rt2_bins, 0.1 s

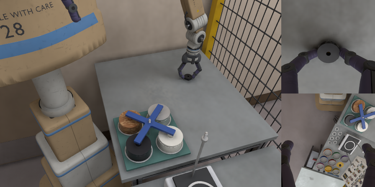R 282 -35 573, 0 0 -100, 0 100 0, 126, tips 0 -74 146, 0 74 147. L 121 638 19, 0 0 -100, 59 81 0, 36, tips 0 27 145, 0 -26 146. Base. Camera 660 -111 740, -57 45 -69, 63 78 -1

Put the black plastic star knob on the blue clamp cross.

0 128 128 128 128 128 128 0 128 128 128 128 128 128 128 128 130 128 128 130 212 128 128 128 128 128 128 128 128 128
